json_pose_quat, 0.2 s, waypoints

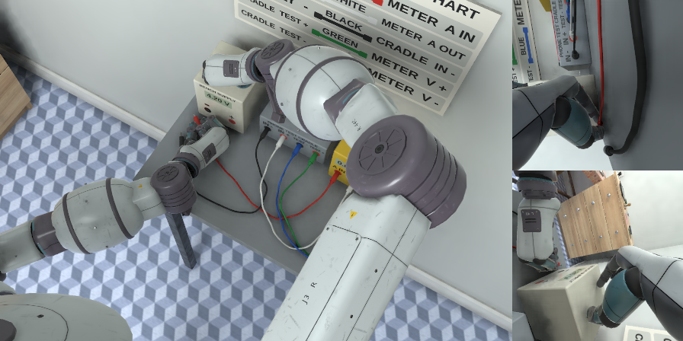R 791 195 169, 53 25 -81, -42 91 0, 27, tips 21 25 153, 22 91 155, 9 54 93. L 706 241 14, 53 69 -49, -81 58 -8, 0, tips 21 -46 152, 24 -73 155, 9 -56 79. Base. Camera 156 -221 1290, 36 20 -91, 49 -87 0
{"right": {"position": [0.791, 0.195, 0.169], "rotation": [0.299, -0.206, 0.929, 0.067], "gripper": 0.027, "thumb": [0.021, 0.025, 0.153], "index": [0.022, 0.091, 0.155], "middle": [0.009, 0.054, 0.093]}, "left": {"position": [0.706, 0.241, 0.014], "rotation": [0.462, -0.413, 0.758, 0.201], "gripper": 0.000, "thumb": [0.021, -0.046, 0.152], "index": [0.024, -0.073, 0.155], "middle": [0.009, -0.056, 0.079]}, "base": [0.000, 0.000, 0.000]}

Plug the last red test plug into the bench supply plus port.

{"right": {"position": [0.791, 0.196, 0.159], "rotation": [0.293, -0.205, 0.931, 0.065], "gripper": 0.024, "thumb": [0.030, 0.029, 0.153], "index": [0.022, 0.092, 0.155]}, "left": {"position": [0.708, 0.243, 0.008], "rotation": [0.457, -0.412, 0.761, 0.204], "thumb": [0.022, -0.049, 0.151], "index": [0.025, -0.069, 0.153]}}
